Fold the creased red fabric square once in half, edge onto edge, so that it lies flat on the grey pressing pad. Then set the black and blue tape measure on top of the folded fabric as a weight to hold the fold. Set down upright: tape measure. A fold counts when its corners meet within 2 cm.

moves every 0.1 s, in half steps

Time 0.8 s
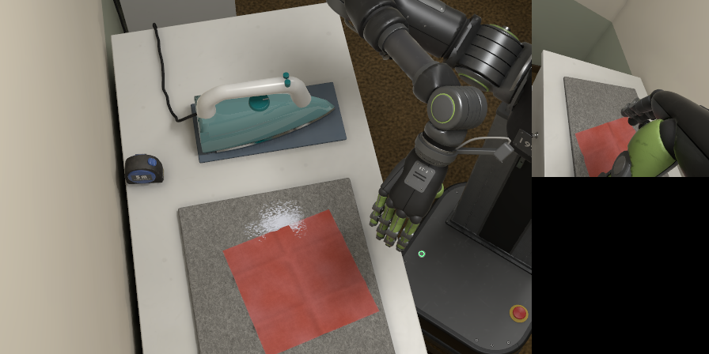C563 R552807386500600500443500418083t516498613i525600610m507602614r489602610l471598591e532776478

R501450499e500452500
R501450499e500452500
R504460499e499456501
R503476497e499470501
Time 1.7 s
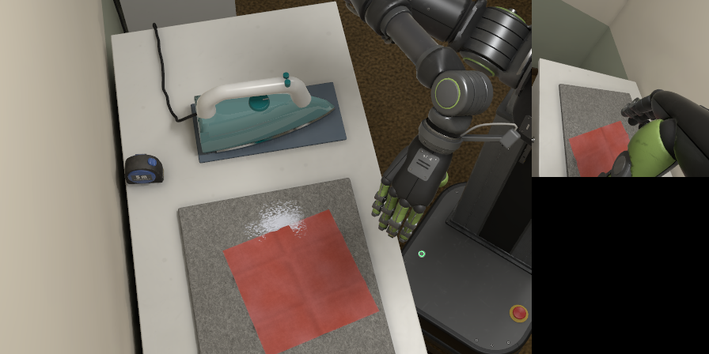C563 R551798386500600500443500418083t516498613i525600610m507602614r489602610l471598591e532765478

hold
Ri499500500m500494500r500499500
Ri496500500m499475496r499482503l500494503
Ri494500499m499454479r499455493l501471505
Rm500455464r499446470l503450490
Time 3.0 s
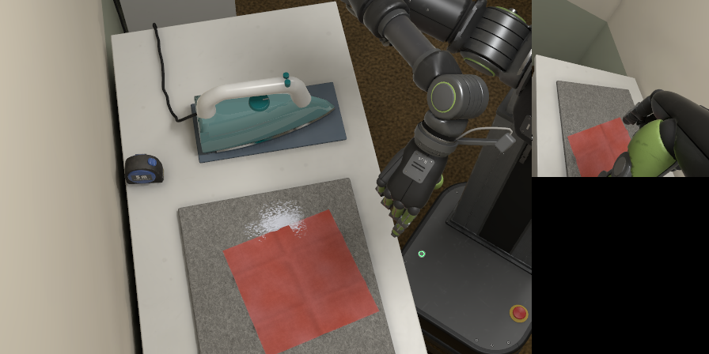C563 R549801386501600500440501420049t516505614i517591612m506550571r488546564l474544558e531766478

R448570499503522497500t500511500
R439580498504526496500t500505500
R435582500504528496500t500507500i500492501m500500499l500500499
R435584500503530497500t500499500i499499500
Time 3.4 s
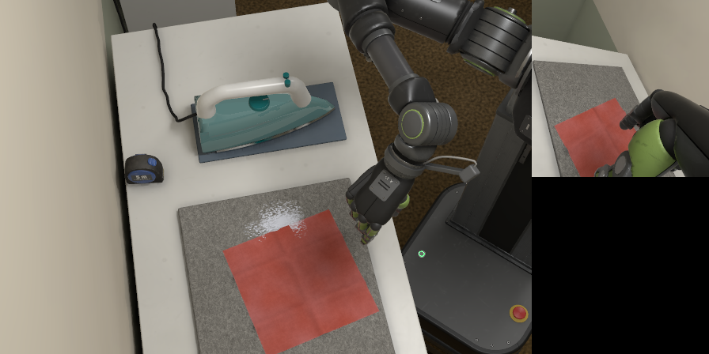C563 R537816386504600503427505432036t516514614i517583613m506550571r488546563l474544558e530772479

R433584501503530497500t500502500
R435584500503528497500t500499500i499501500
R433584501504528496500t500503500i500502500m500500501l500500501
R438578500503526497500
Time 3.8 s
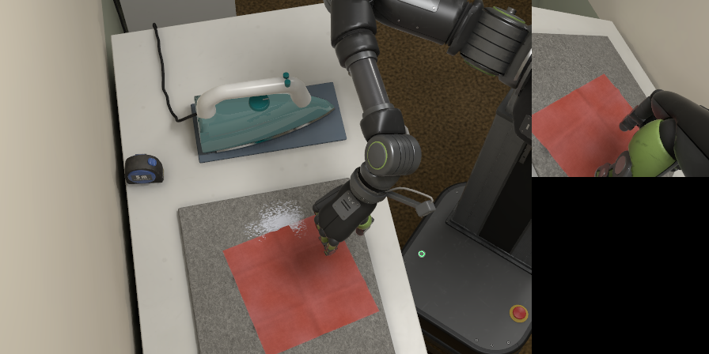C563 R523834387508600505415510448034t516515614i517581613m506550570r488546563l474544558e529773476

R445568499503524497500
R459552499501518499500e493500477
R472536499500514500500e494506481
R486518499e498502491
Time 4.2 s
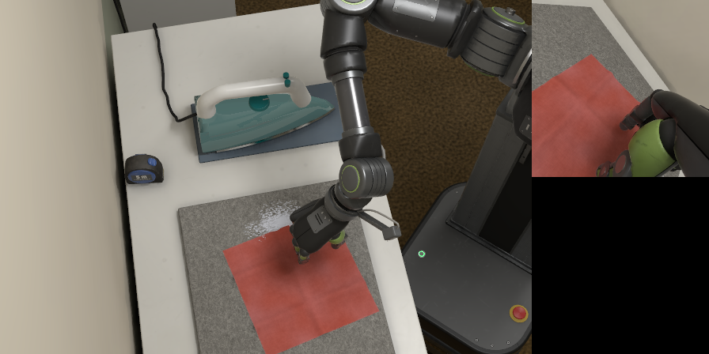C563 R515845387511599505410512459033t516517614i517582613m506550571r488546563l474544558e527773471

Re500498497
R501498499500500500500
hold
hold
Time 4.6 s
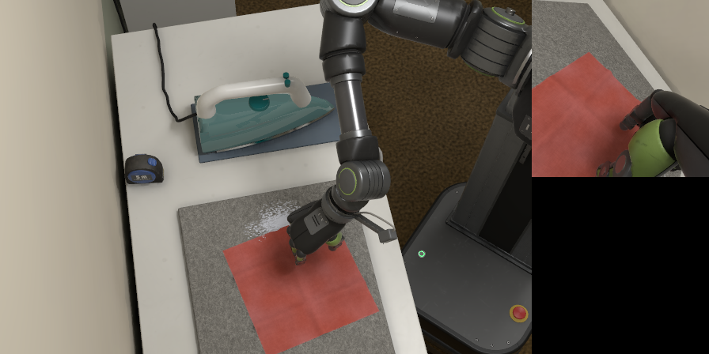C563 R513846387511599505409512461033t516517614i517582613m506550571r488546563l474544558e527772470

hold
hold
R503498500
R504496499
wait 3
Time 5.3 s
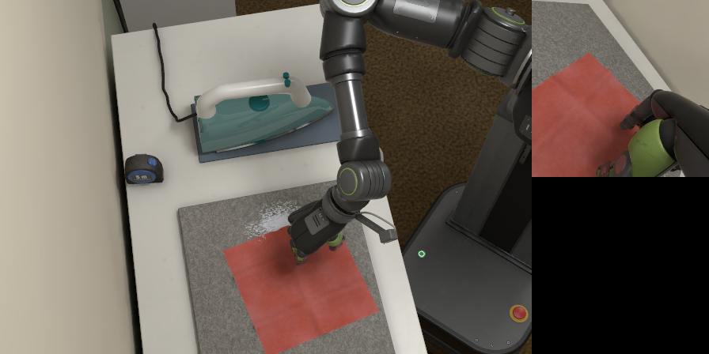C563 R514846387511599505409512461033t516517614i517582613m506550571r488546563l474544558e527772470

R503518500
R504536502
R506544503
R506540500
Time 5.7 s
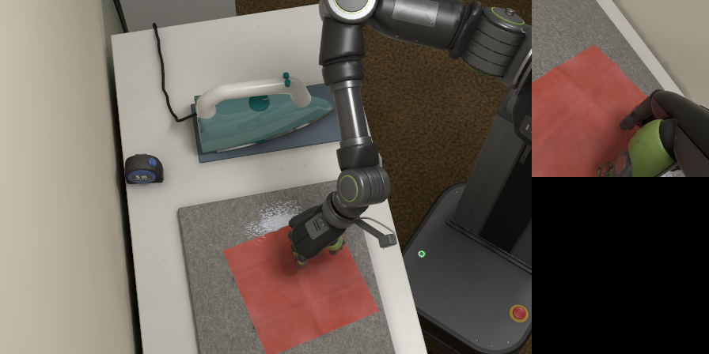C563 R514853387511599505409512461033t516517614i517582613m506550571r488546563l474544558e527772468

R504530499
R503520500
R503514500
R503512500
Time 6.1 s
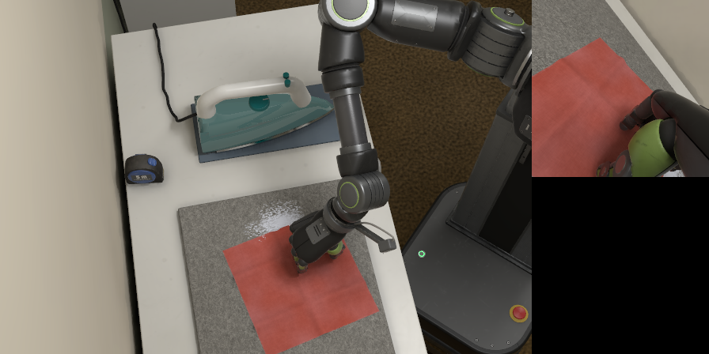C563 R514857387511599505409512461033t516517614i517582613m506550571r488546563l474544558e526773466

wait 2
R501502501
hold
Ri499501500
R506502500
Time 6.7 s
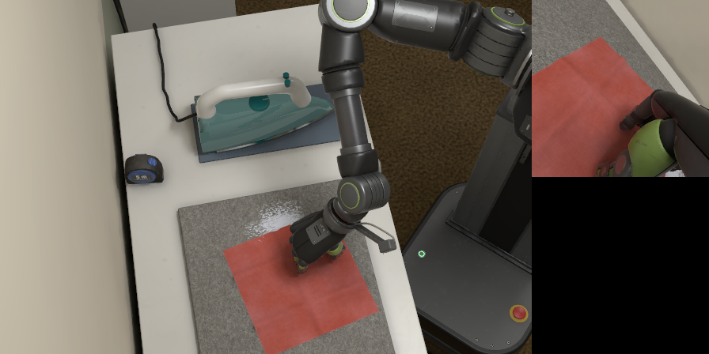C563 R514858387511599505409512461033t516517614i517583613m506550571r488546563l474544558e526773465

R511504501
R518506502
R524504505
R532504506
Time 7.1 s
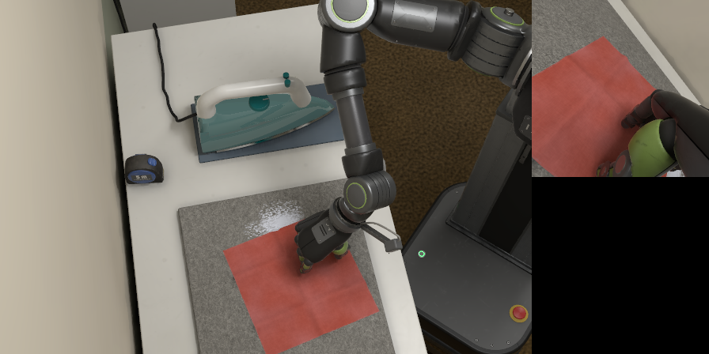C563 R517858388510599505409511461035t516517614i516587612m506550571r488546563l474544558e526773465

R536504508i500496501
R539504508i500495501
R539504508i500493501
R538504506i501492501
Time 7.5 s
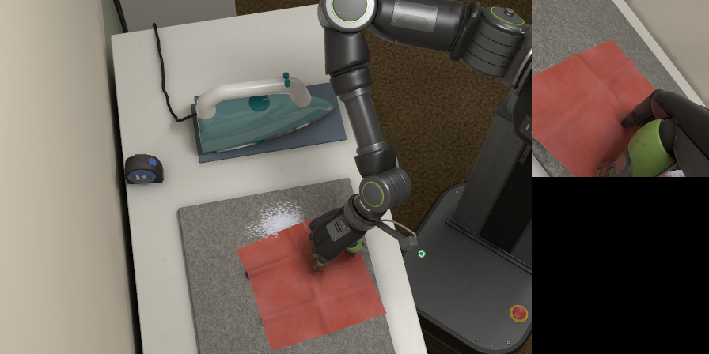C563 R524858389510599504409511461035t516517614i516587612m506550571r488546563l474544558e526773465

R539504508i501492501e499508501
R539504508i501491501
R541504509
R541504506i501490501
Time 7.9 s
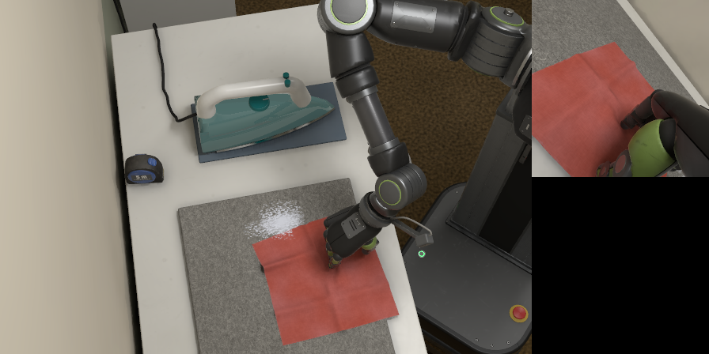C563 R530858390510599504409511461034t516517614i516585613m506550571r488546563l474544558e526774465

R539504508
R539504508i501492501
R539504508
R541506506
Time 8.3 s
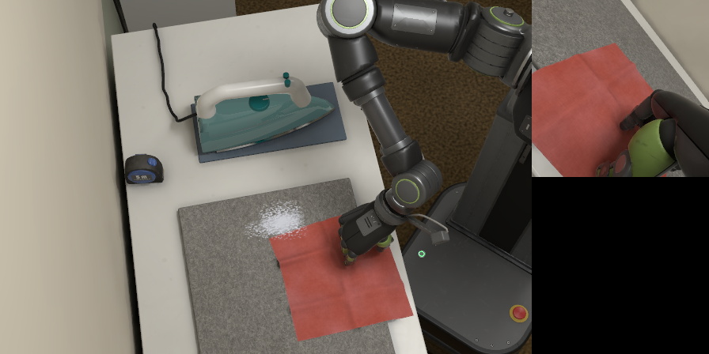C563 R537858391510599504408511461033t516517614i517582613m506550571r488546563l474544558e526773463

R539506508
R541506509
R541504509
R532504506
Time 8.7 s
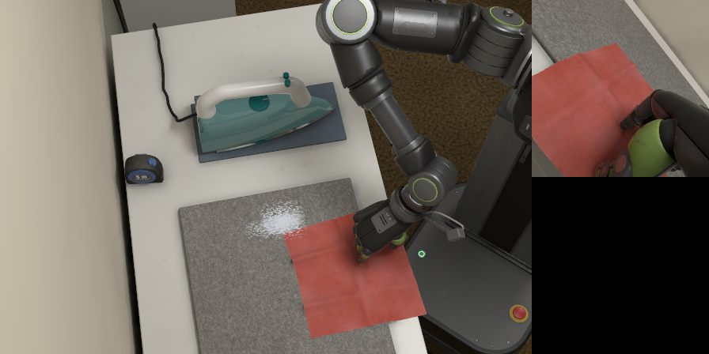C563 R543858392510599504408511461033t516517614i517583613m506550571r488546563l474544558e525772460

R520506504
hold
hold
R510504502
R513502502i501492501
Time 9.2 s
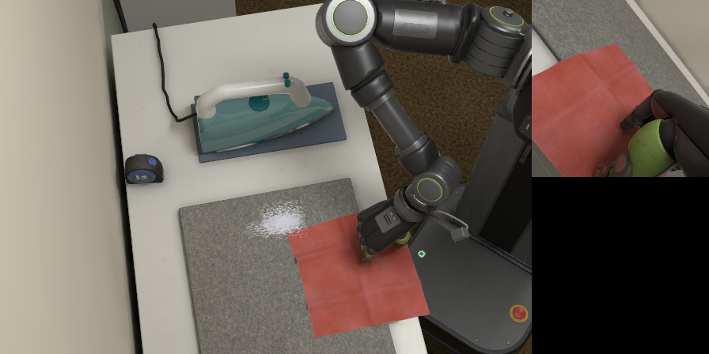C563 R545858392510599504408511461033t516517614i517583613m506550571r488546563l474544558e525772459

R510488502
R506474500501500499500
R513476499498506507500i500501500
R530490500495514515500i499507500
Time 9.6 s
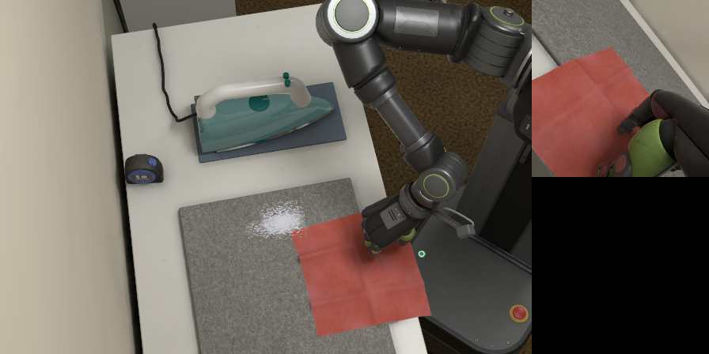C563 R547854393508600504407508464029t516517614i518575613m506550571r488546563l474544558e525771459

R544502498493518522500i499508500
R548508497493518525500
R544512498492516524500i499504500
R536510498492512524500
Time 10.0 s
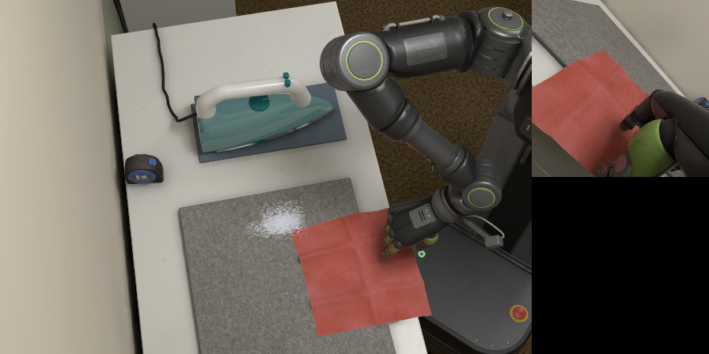C563 R554856392493600499404493474032t516517614i517582613m506550571r488546563l474544558e528771438

R524508500493506522500
R513508499495502521500
R507508502495500521500
R506506500496500520500e527504449
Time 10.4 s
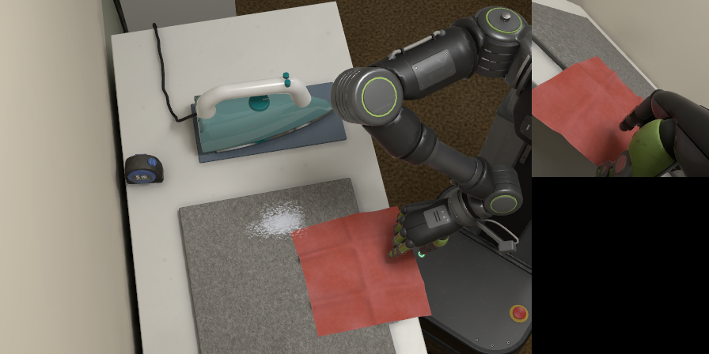C563 R557858392476597494406476477032t516517614i517581613m506550571r488546563l474544558e532776425

R506506500496500520500e537496442
R506506500495500521500e540496443
R504508502496500520500e538508452
R504510502495500518500e535512458
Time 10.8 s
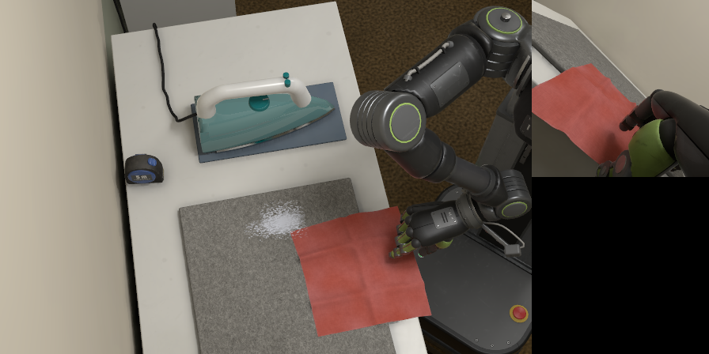C563 R557859392463593491410462478032t516517614i517581613m506550571r488546563l474544558e540776414

R504512502496500517500e534520464
R506510500496500517500e536520465
R507512502498500515500e534522469
R506510500496500514500e534518472
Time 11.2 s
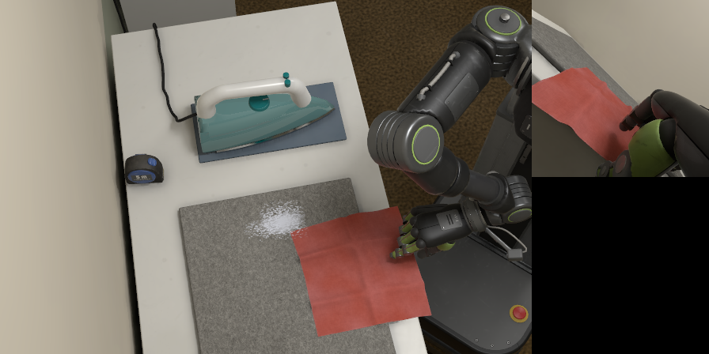C563 R557861393454588489414453479032t516517614i517581613m506550571r488546563l474544558e547780407

R501510501496500514500e530514476
R496508498498500513500e527510479
R486504496498500507500e518498490
R479500495e509480495
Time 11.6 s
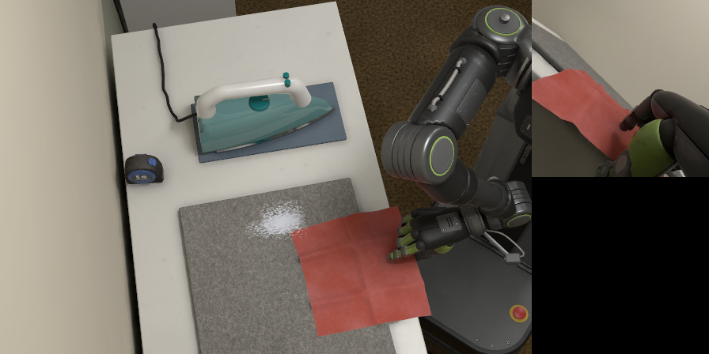C563 R556863392447584487418445480032t516517614i517581613m506550571r488546563l474544558e552782403

R476496495e504474499
R479492495501500499500e501470501
R486488496503500494500e501468504
R494488497503500492500e500466506
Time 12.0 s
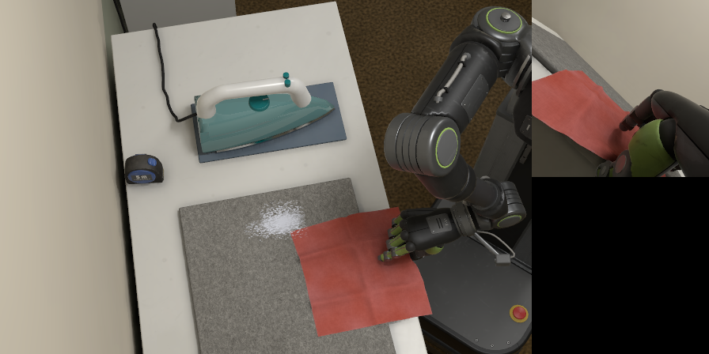C563 R552861391449585488417448480032t516517614i517581613m506550571r488546563l474544558e552776403

R499486499502500490500e503466506
R499488499500500492500e498468507
R497488500502500493500e497472508
R497492500503500492500
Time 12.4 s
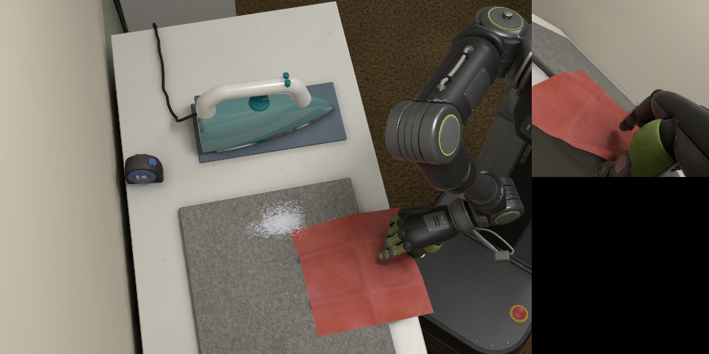C563 R551860391454588489415452479032t516517614i517581613m506550571r488546563l474544558e552769404

R497492500503500492500
R499494499502500490500
R497494497500500492500
R497496500502500493500
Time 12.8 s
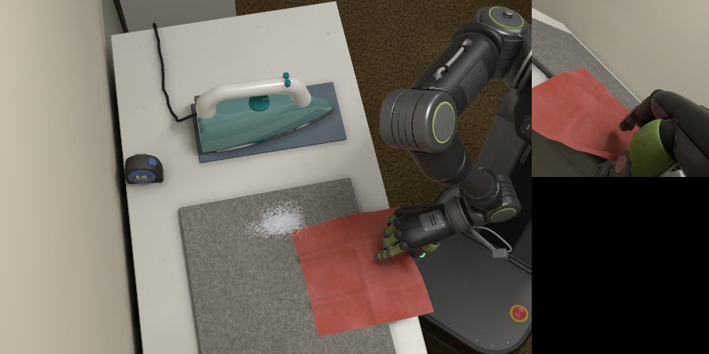C563 R550858391460591490411459479032t516517614i517581613m506550571r488546563l474544558e550765407

R497496500503500492500
R497496500503500492500
R497496497502500490500
R497496500502500490500
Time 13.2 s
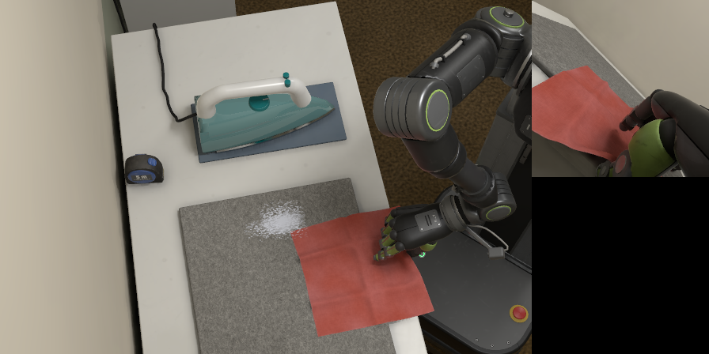C563 R550858391466594492409465478032t516517614i517581613m506550571r488546563l474544558e548762411

R497496500502502493500
R499496499502500493500
hold
hold
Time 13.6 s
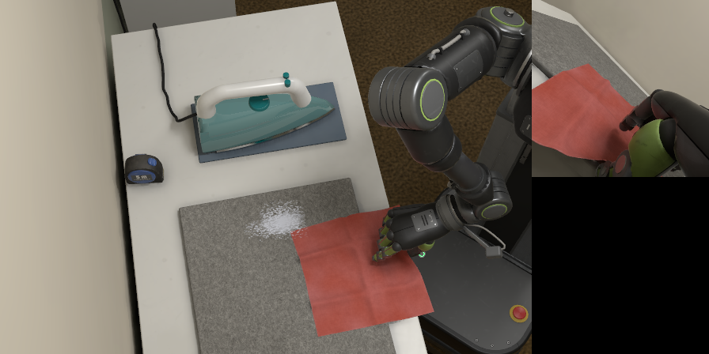C563 R549857390470595493408469478032t516517614i517581613m506550571r488546563l474544558e546759413

R501498501
hold
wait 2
R501500499503500494500t500504500i500497500
R503500500503500489500t500510500i501491501
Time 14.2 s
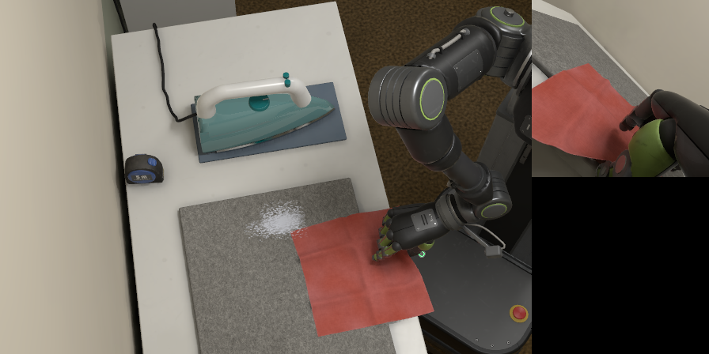C563 R549857391471595493407470477031t516518614i517581613m506550571r488546563l474544558e545759414

R503500500504502486500t500513500i502488500
R503498500502500487500t500512500i501495500
R503498500502500490500t500504500i500498500
R504498502502500490500t500504500i500499500
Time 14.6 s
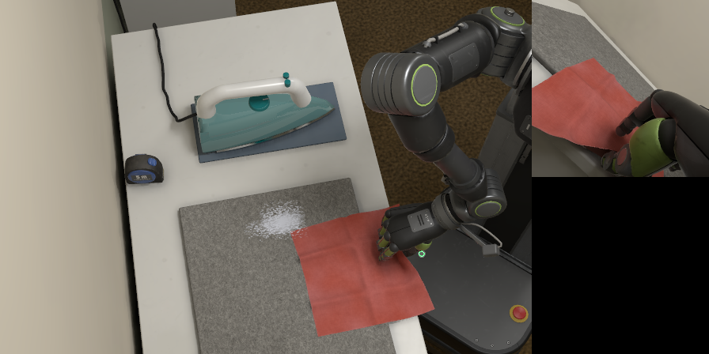C563 R550858391479598495405478477015t516530614i518571613m506550571r488546563l474544558e543757418

R504498502503500489500i500498500
R504498499503500489500t500502499i499500500
R504496499502500490500t501508498i501495500m500500499r500500499l500500499
R506496500502500490500t500500499i500498500r500499500
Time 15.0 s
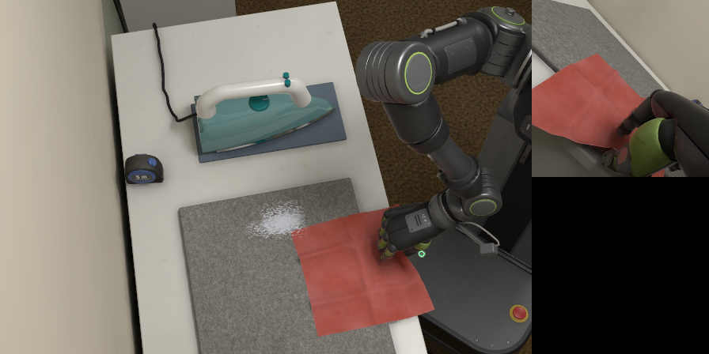C563 R550857391487599497404486477011t517533613i518570613m506550571r488546563l474544558e541755422

hold
Rr500500501
Rt500498501
hold
Rl500500501
hold
